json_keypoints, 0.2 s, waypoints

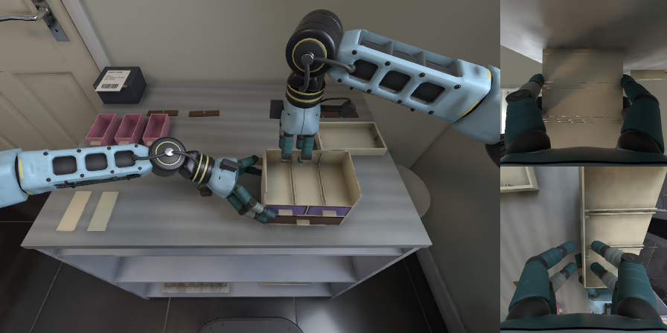R 457 -88 139, 0 0 -100, -100 4 0, 20, tips 19 -18 131, 19 18 131, -19 18 131, -19 -19 131. L 408 -35 61, -4 -88 -47, 100 -4 0, 104, tips 19 58 132, 19 -62 132, -19 -68 129, -19 64 131. Base. Head 0 53. Camera 128 0 517, 60 0 -80, 0 -100 0
{"right": {"points": [457.0, -88.2, 258.8, 477.2, -89.0, 138.9, 437.0, -87.5, 138.8], "thumb": [18.6, -18.3, 131.1], "index": [18.6, 18.2, 131.3], "middle": [-18.6, 18.4, 131.0], "ring": [-18.6, -18.5, 131.1]}, "left": {"points": [412.5, 71.2, 117.4, 470.0, -37.2, 60.9, 346.0, -32.0, 61.0], "thumb": [18.6, 57.9, 132.3], "index": [18.6, -62.4, 131.6], "middle": [-18.6, -68.1, 128.9], "ring": [-18.6, 63.8, 131.1]}, "base": [0.0, 0.0, 0.000], "head": [-0.001, 0.920]}

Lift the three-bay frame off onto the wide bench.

{"right": {"points": [456.9, -89.1, 250.8, 477.1, -89.8, 130.9, 437.3, -88.3, 130.8], "thumb": [18.6, -18.5, 131.2], "index": [18.6, 18.1, 131.4], "middle": [-18.6, 18.9, 131.1], "ring": [-18.6, -19.0, 131.3]}, "left": {"points": [412.6, 71.0, 117.3, 462.8, -37.1, 60.8, 353.5, -32.6, 61.0], "thumb": [18.6, 38.9, 135.2], "index": [18.6, -29.9, 135.6], "middle": [-18.6, -46.1, 134.9], "ring": [-18.6, 40.7, 136.1]}, "base": [-0.1, 0.1, 0.000]}
